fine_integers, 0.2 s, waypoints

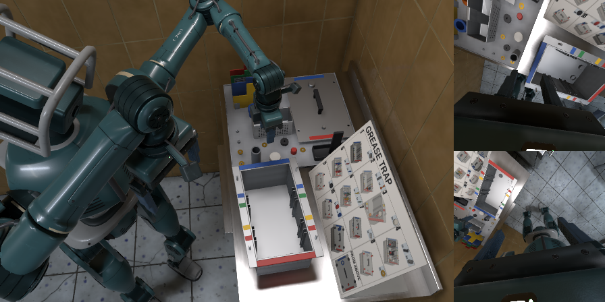R 351 29 562, 0 0 -100, 0 -100 0, 110. L 323 400 271, 0 0 -100, 77 -64 0, 48. Base. Camera 657 -166 1144, -37 42 -83, 82 57 -7
35107,2872,56200,-31400,6,4,11000,32297,39966,27137,28430,13334,-12,4783,0,0,0

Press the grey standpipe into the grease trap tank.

35102,2862,56204,-31404,8,-7,11000,31408,40537,25737,27300,15683,30,4783,-16,-15,2
